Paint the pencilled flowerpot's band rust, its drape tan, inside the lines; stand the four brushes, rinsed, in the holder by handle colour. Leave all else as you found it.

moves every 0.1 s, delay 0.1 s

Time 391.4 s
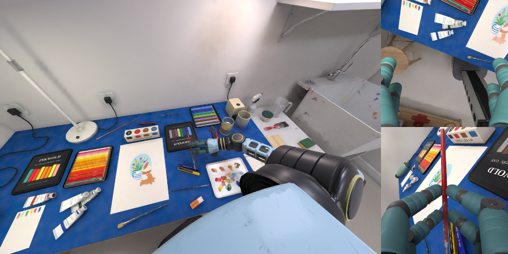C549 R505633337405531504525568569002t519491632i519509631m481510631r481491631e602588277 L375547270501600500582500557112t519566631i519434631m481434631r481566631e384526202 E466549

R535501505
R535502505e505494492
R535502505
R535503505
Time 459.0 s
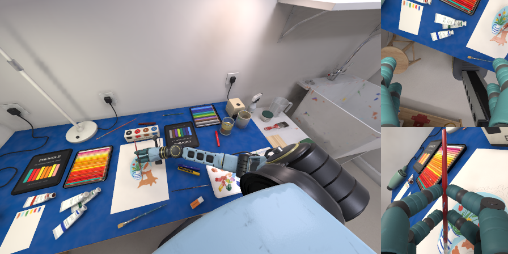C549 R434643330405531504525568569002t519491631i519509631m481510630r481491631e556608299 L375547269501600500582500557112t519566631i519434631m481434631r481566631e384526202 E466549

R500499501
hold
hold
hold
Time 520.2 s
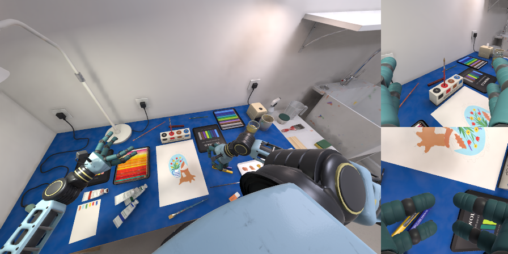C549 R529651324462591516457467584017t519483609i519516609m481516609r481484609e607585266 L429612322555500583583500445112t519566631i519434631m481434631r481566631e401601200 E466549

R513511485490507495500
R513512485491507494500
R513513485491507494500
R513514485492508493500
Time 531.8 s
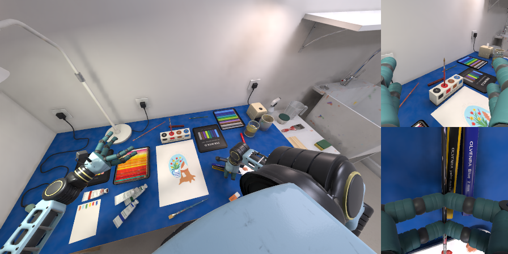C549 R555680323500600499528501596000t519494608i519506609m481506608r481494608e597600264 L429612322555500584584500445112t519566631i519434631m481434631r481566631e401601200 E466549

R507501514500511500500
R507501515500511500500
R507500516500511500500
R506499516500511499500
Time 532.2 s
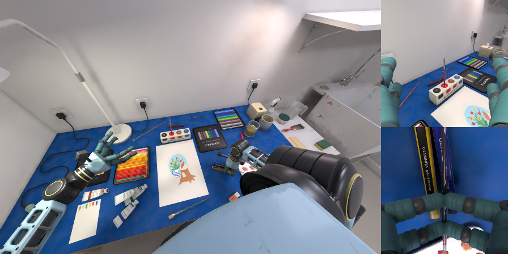C549 R557681328500600498539502592000t519494608i519506608m481506608r481494608e595602266 L429612322555500584584500445112t519566631i519434631m481434631r481566631e401601200 E466549

R506499516500511499500
R506499516500511499500
R506499516501511500500
R507499516501511500500
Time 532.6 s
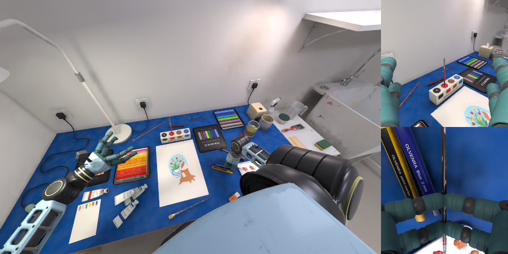C549 R559681334500600498551502586000t519494608i519506608m481506608r481494608e593604269 L429612322555500584584500445112t519566631i519434631m481434631r481566631e401601200 E466549

R508500516500511500500
R508501516500511499500
R508502516500510499500
R507502517500510499500
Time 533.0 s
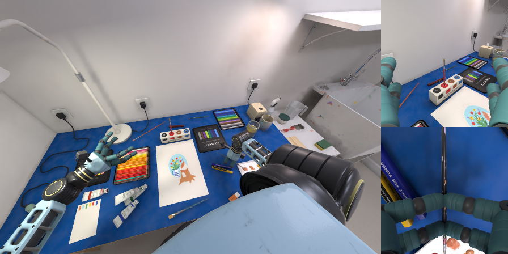C549 R561681339500600498562502579000t519494608i519506608m481506608r481494608e590606273 L429612322555500584584500445112t519566631i519434631m481434631r481566631e401601200 E466549

R507501517500510499500
R507501516500510499500
R506501515500510500500
R505501514500509500500
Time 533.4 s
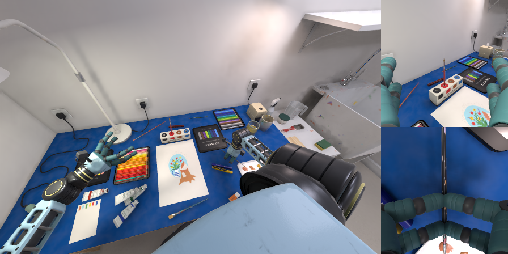C549 R563682345501600497570501571000t519494608i519506608m481506608r481494608e588607277 L429612322555500584584500445112t519566631i519434631m481434631r481566631e401601200 E466549

R505502512500508500500
R504504509500506499500
R504506507500505499500
R503506504
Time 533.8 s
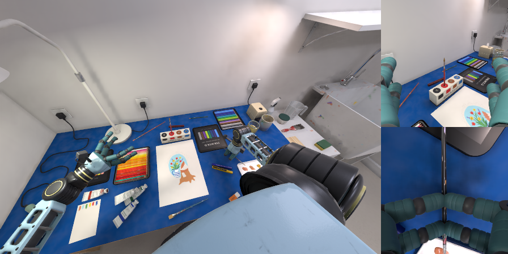C549 R565683349501600496576502564000t519494608i519506608m481506608r481494608e586608280 L429612322555500584584500445112t519566631i519434631m481434631r481566631e401601200 E466549

R502504502501502500500
R501502500501501500500
hold
hold
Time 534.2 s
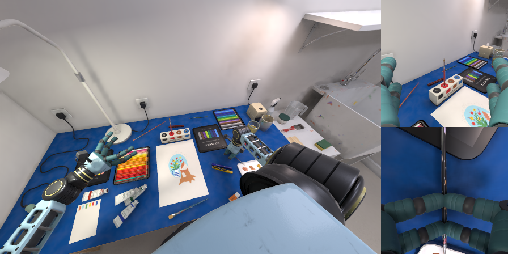C549 R566685350501600497578501563000t519494608i519506608m481506608r481494608e585608280 L429612322555500584584500445112t519566631i519434631m481434631r481566631e401601200 E466549

hold
hold
R500500500
hold
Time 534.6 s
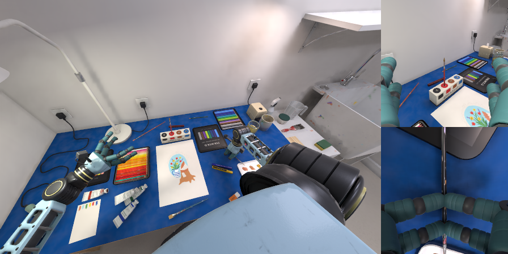C549 R566685350501600497578501562000t519494608i519506608m481506608r481494608e585608280 L429612322555500584584500445112t519566631i519434631m481434631r481566631e401601200 E466549

hold
R500500499
Ri500498499m500498499
Rt500501500i500499500m500499500r500501500
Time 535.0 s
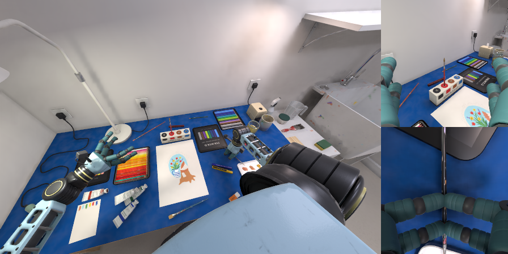C549 R566685351501600497578501562000t519494608i519506608m481506608r481494608e585609280 L429612322555500584584500445112t519566631i519434631m481434631r481566631e401601200 E466549

Rt500499500i500501500m500501500r500499500
Rt500496500i500503500m500503500r500496500
Rt500494500i500506500m500506500r500494500
Rt500489500i500512500m500512500r500489500
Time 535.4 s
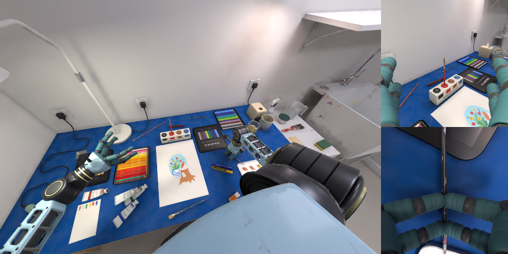C549 R566685350501600497578501562000t519492608i519508609m481508608r481492609e585609280 L429612322555500584584500445112t519566631i519434631m481434631r481566631e401601200 E466549

Rr500490500
Ri500507500m500507500
hold
hold
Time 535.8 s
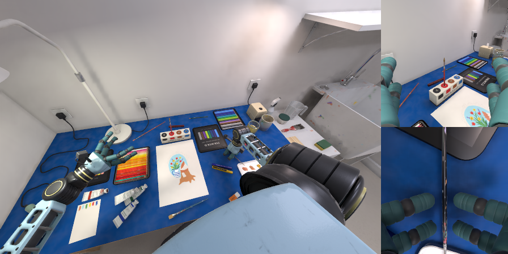C549 R566685350501600497578501562020t519482608i519518609m481518609r481482609e585609280 L429612322555500584584500445112t519566631i519434631m481434631r481566631e401601200 E466549

hold
hold
hold
hold
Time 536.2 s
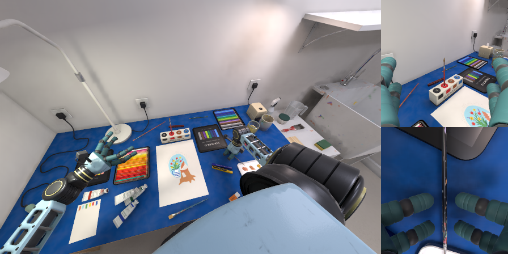C549 R566685350501600497578501562021t519482608i519519609m481519609r481481609e585609280 L429612322555500583584500445112t519566631i519434631m481434631r481566631e401601200 E466549

R500498499
R499497500
R498493501
R497491502
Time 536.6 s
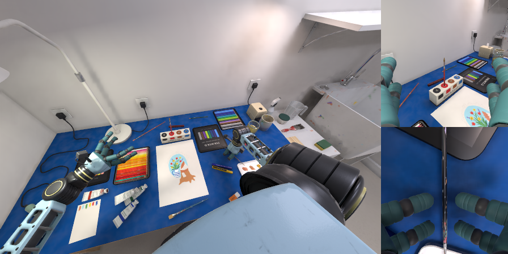C549 R566685351501600497578501562021t519482608i519519609m481519609r481481609e585608280 L429612322555500584584500445112t519566631i519434631m481434631r481566631e401601200 E466549

R496488504
R496488504
R496490504
R497493503
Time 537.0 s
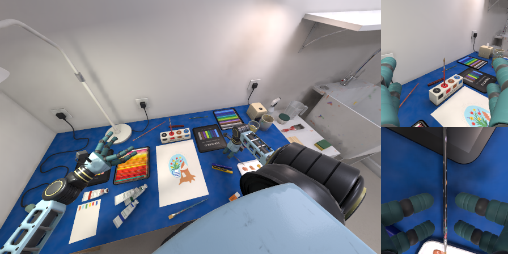C549 R564681352501600497578501562021t519482608i519519609m481519609r481481609e585608281 L429612322555500584584500445112t519566631i519434631m481434631r481566631e401601200 E466549

hold
R500497500
hold
hold
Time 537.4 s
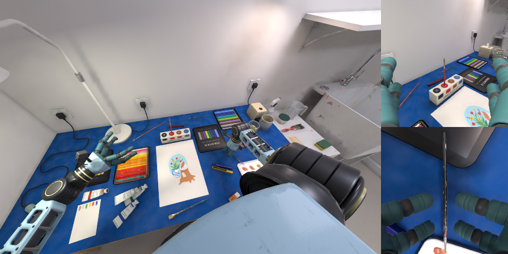C549 R564680353501600497578501562021t519482608i519519609m481519609r481481609e585608282 L429612322555500583583500445112t519566631i519434631m481434631r481566631e401601200 E466549

hold
Rt500499501i500501501m500501501r500500501
Rt500494508i500506508m500506508r500495508
Rt500481519i500520519m500520519r500480519
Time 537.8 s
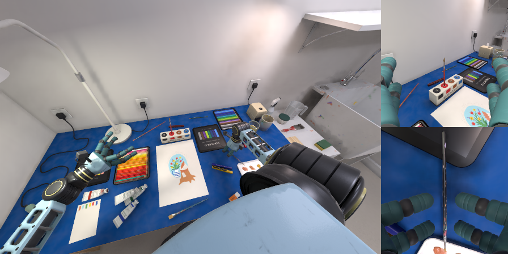C549 R564680353501600497578501562022t519481609i519519609m481519609r481481609e585608282 L429612322555500584584500445112t519566631i519434631m481434631r481566631e401601200 E466549

Rt500466521i500536521m500536521r500464521
Rt500462513i500537515m500537515r500463515
Ri500530505m500530505r500470505
Rt500488500
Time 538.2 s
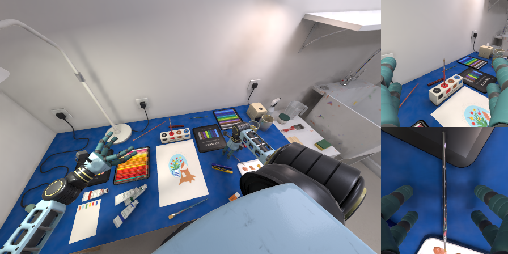C549 R564680353501600497578501562096t519443632i519555632m481555632r481445632e585608282 L429612322555500584584500445112t519566631i519434631m481434631r481566631e401601200 E466549

Rt500494499
Rt500497500
Rt500504500i500494500m500493500r500507500
Rt500513500i500488500m500487500r500513500
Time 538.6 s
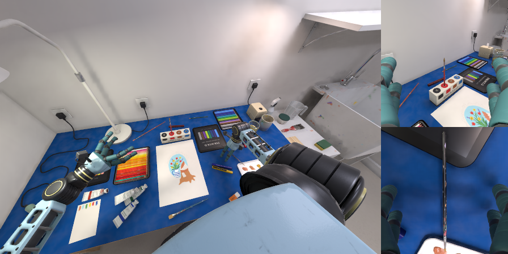C549 R564680353501600497578501562112t519434631i519566631m481566631r481434631e585608282 L429612322555500584584500445112t519566631i519434631m481434631r481566631e401601200 E466549

Ri500488500m500488500r500512500
Rt500511500i500489500m500489500r500511500
Rt500512500i500489500m500488500r500512500
Rt500512500i500489500m500488500r500512500
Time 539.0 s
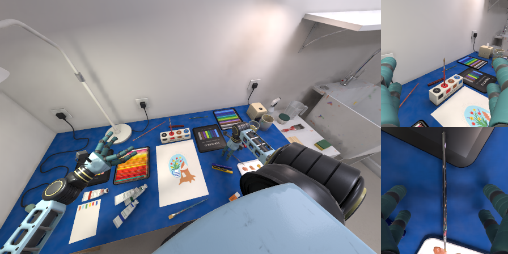C549 R564680353501600497578501562087t519449631i519552631m481551631r481448631e585608282 L429612322555500584584500445112t519566631i519434631m481434631r481566631e401601200 E466549

Rt500511500i500489500m500488500r500511500
Rt500512500i500489500m500489500r500511500
Rt500512500i500489500m500488500r500512500
Rt500512500i500489500m500488500r500512500
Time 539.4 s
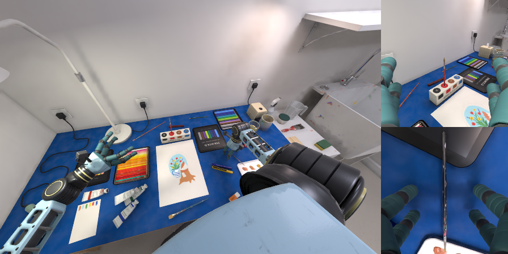C549 R564680353501600497578501562059t519464631i519539631m481538631r481462631e585608282 L429612322555500583584500445112t519566631i519434631m481434631r481566631e401601200 E466549

Rt500512500i500488500m500488500r500512500
Rt500512500i500488500m500488500r500512500
Rt500512500i500487500m500487500r500513500
Rt500506500i500487500m500489500r500511500
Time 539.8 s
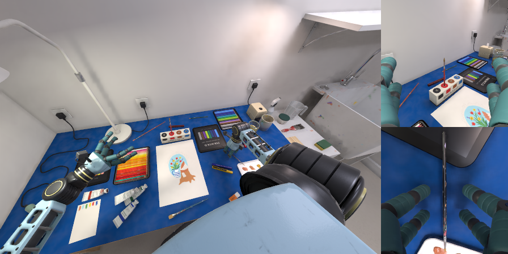C549 R564680353501600497578501562030t519479631i519526632m481524631r481476631e585608282 L429612322555500583584500445112t519566631i519434631m481434631r481566631e401601200 E466549

Rt500504500i500494500m500494500r500506500
Ri500497499m500499499r500502499
Rt500505499i500495498m500494498r500506498
Rt500501500i500497500m500498500r500502500
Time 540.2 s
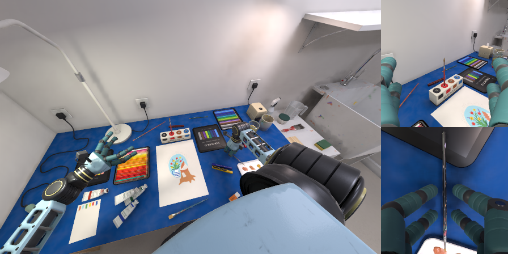C549 R564680353501600497578501562016t519485631i519517631m481516631r481484631e585608282 L429612322555500584584500445112t519566631i519434631m481434631r481566631e401601200 E466549

hold
Rm500501501
Rt500499500
hold
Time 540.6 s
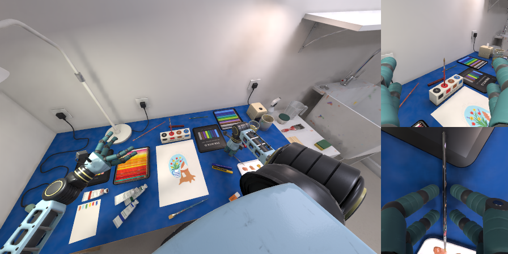C549 R564680353501600497578501562013t519486631i519515631m481514631r481485631e585608282 L429612322555500583584500445112t519566631i519434631m481434631r481566631e401601200 E466549

hold
R500500499
R500501499
R500502499
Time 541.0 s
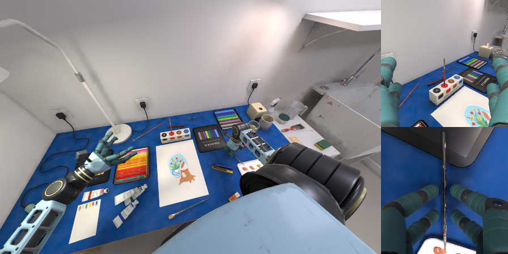C549 R564680353501600497578501562013t519486631i519515631m481515631r481485631e585608282 L429612322555500584584500445112t519566631i519434631m481434631r481566631e401601200 E466549

R500503499
R500503500
R500503500
hold
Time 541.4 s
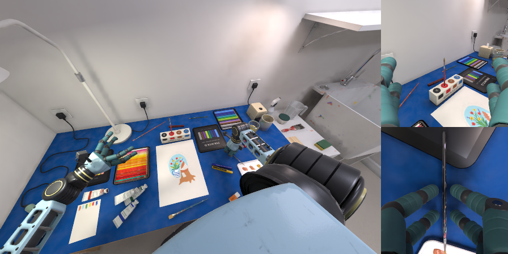C549 R564681353501600497578501562013t519485631i519515631m481515631r481485631e584608282 L429612322555500584584500445112t519566631i519434631m481434631r481566631e401601200 E466549

R500501499
hold
hold
hold
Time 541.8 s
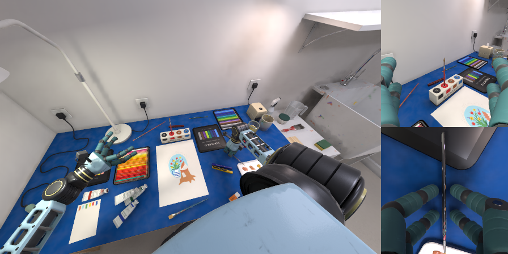C549 R564681353501600497578501562013t519485631i519515631m481515631r481485631e584608282 L429612322555500584584500445112t519566631i519434631m481434631r481566631e401601200 E466549

hold
R500500499
Rt500505500i500494500m500495500r500505500
hold
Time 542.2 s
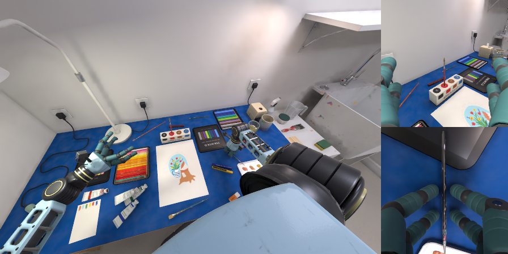C549 R564682353501600497578501562013t519486631i519514631m481514631r481485631e584608282 L429612322555500584584500445112t519566631i519434631m481434631r481566631e401601200 E466549

Rt500505500i500494500m500494500r500506500
Rt500505500i500494500m500494500r500506500
Rt500501500i500499500m500494500r500506500
Rt500503499i500495498m500495498r500504498
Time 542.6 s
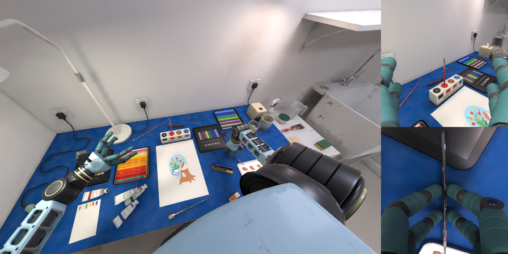C549 R564682353501600497578501562002t519491632i519509632m481509632r481490632e584608282 L429612322555500583584500445112t519566631i519434631m481434631r481566631e401601200 E466549

Rt500503498i500493497m500494497r500505497
R500500499
Ri500494497m500495497
hold
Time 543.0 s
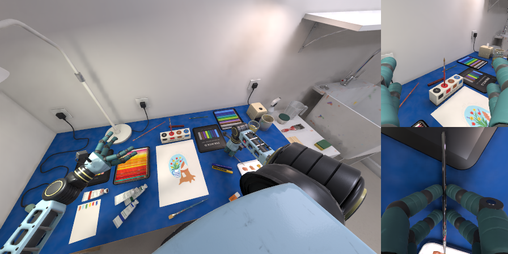C549 R564682353501600497578501562002t519491631i519509632m481509632r481491631e584608282 L429612322555500584584500445112t519566631i519434631m481434631r481566631e401601200 E466549

Ri500495498
hold
hold
hold
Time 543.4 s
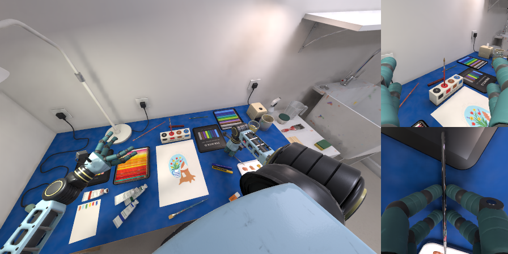C549 R564682353501600497578501562002t519491631i519508631m481509631r481491631e584608282 L429612322555500583583500445112t519566631i519434631m481434631r481566631e401601200 E466549

R500498499
R500496499
R500494499
R500493499
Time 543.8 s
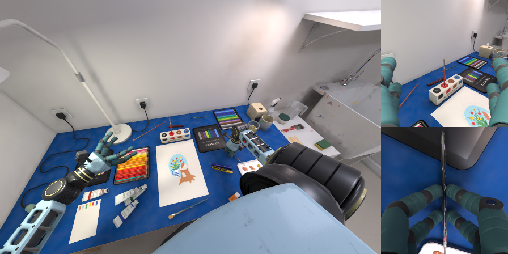C549 R564681353501600497578501562002t519491631i519509631m481509631r481491631e584608282 L429612322555500583584500445112t519566631i519434631m481434631r481566631e401601200 E466549

R500491499
R500490498
R500490498
R500490499
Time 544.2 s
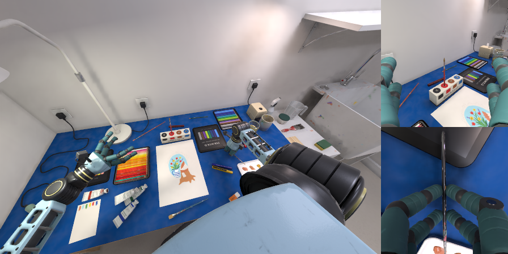C549 R564678353501600497578501563002t519491631i519509631m481509631r481491631e585608282 L429612322555500583583500445112t519566631i519434631m481434631r481566631e401601200 E466549

R500490499
hold
hold
hold
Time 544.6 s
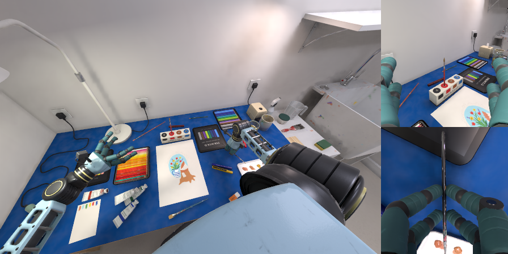C549 R564676353501600497578501562002t519491631i519509631m481509631r481491631e586607281 L429612322555500583583500445112t519566631i519434631m481434631r481566631e401601200 E466549

R500499499
hold
hold
R500498499500501500500
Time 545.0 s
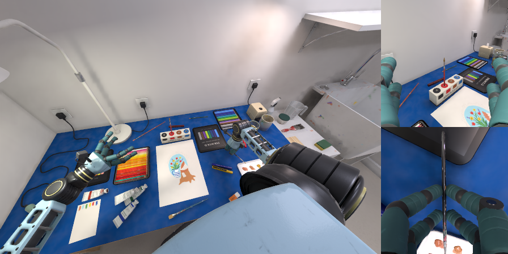C549 R564676353501600497578501562002t519491631i519509631m481509631r481491631e586607282 L429612322555500583583500445112t519566631i519434631m481434631r481566631e401601200 E466549

R501496499501502501500
R501494500502502502500
R501492500504503503500e505498494
R501490501505504504500
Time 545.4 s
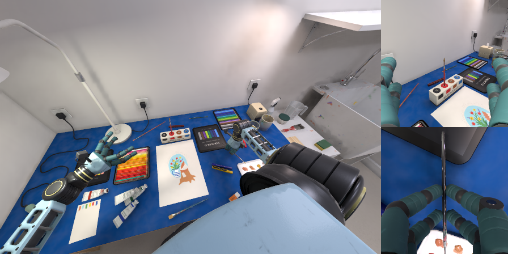C549 R564674353499600498579502561002t519491631i519509631m481509631r481491631e587607280 L429612322555500583583500445112t519566631i519434631m481434631r481566631e401601200 E466549

R502489501506505504500
R503488500507506505500
R504487500507506505500
R504486501507506505500
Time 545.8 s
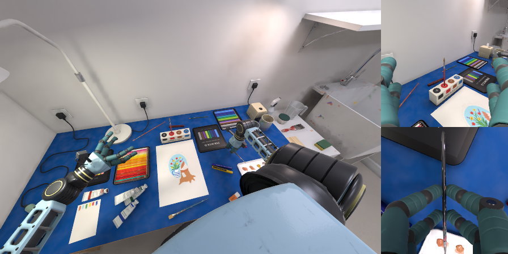C549 R564671354494600505583502556002t519491631i519509631m481509631r481491631e588607276 L429612322555500583583500445112t519566631i519434631m481434631r481566631e401601200 E466549

R503485502507506504500
R503486502507506504500
R503487502507506504500
R504487502507506504500
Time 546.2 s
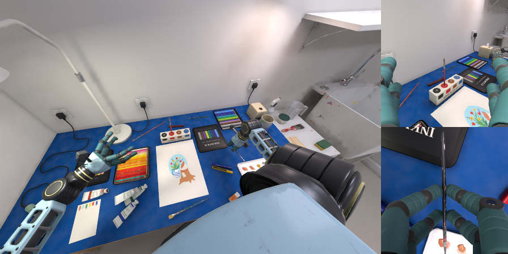C549 R565666355490599514586502551002t519491631i519509631m481509631r481491631e589607271 L429612322555500583583500445112t519566631i519434631m481434631r481566631e401601200 E466549

R504487502507506504500
R505486502507506503500
R505487502508506503500
R504487503508506503500
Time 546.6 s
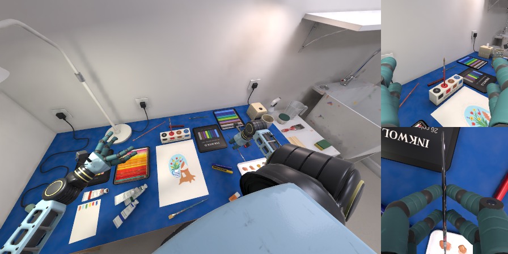C549 R567662356487597523590502544002t519491631i519508631m481509631r481491631e589607267 L429612322555500583583500445112t519566631i519434631m481434631r481566631e401601200 E466549

R504487504508506503500
R504487504507506503500
R504488504507507503500
R505489503507507503500
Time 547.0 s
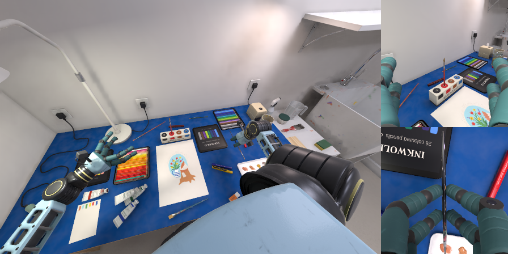C549 R568658358485594532592501538002t519491631i519508631m481509631r481491631e587608263 L429612322555500583583500445112t519566631i519434631m481434631r481566631e401601200 E466549

R506488503508507503500
R507488504508507502500
R508487505507508502500
R508487505507508502500
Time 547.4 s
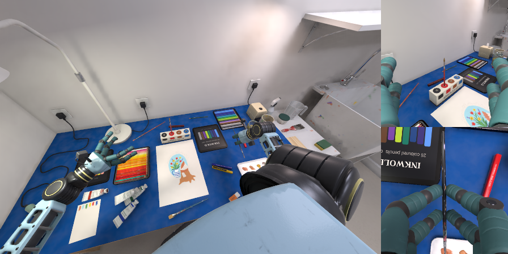C549 R570654360485590541595501530002t519491631i519508631m481509631r481491631e586609260 L429612322555500583583500445112t519566631i519434631m481434631r481566631e401601200 E466549

R508486506507508502500e497501493
R508486506508508501500
R509487508508508501500
R509487508507508501500
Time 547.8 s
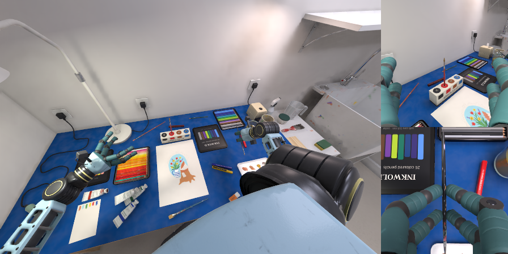C549 R573649362488586549598501522002t519491631i519508631m481509631r481491631e585610258 L429612322555500583583500445112t519566631i519434631m481434631r481566631e401601200 E466549

R509488508507508501500
R509488507507508501500
R509488507508508501500
R510488507508508501500
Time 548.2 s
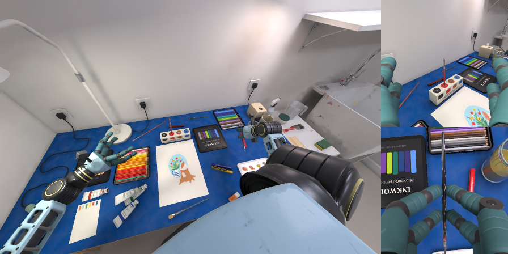C549 R576645365492582557599502512002t519491631i519508631m481509631r481491631e582611257 L429612322555500584584500445112t519566631i519434631m481434631r481566631e401601200 E466549

R510488507508508500500
R509488507508507500500
R509488507508507500500
R509489507508507500500
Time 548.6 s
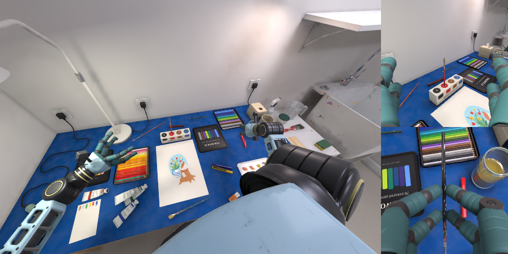C549 R579641368496576565600501504002t519491631i519508631m481509631r481491631e580612256 L429612322555500584584500445112t519566631i519434631m481434631r481566631e401601200 E466549

R510490508508506500500
R510490509508506499500
R510490509508505499500
R510491508509505499500
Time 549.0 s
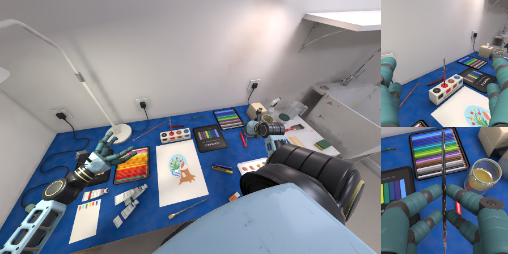C549 R583638372501570571600501497002t519491631i519508631m481509631r481491631e578614257 L429612322555500584584500445112t519566631i519434631m481434631r481566631e401601200 E466549

R510492508509505499500
R510493507509504499500e497502499
R510494507509503499500
R511495507509503499500m500496499r500506498
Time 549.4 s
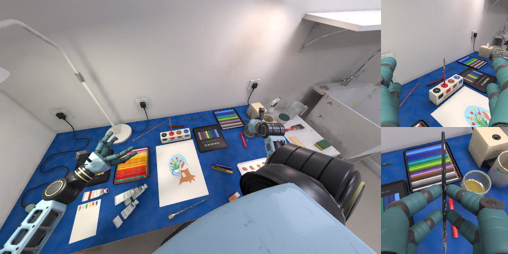C549 R586635375506563578600501492002t519491631i519508631m481509631r481491631e576615256 L429612322555500584584500445112t519566631i519434631m481434631r481566631e401602200 E466549

R511495507509503499500
R510494508509502499500
R510494508509502499500
R511494509510502499500
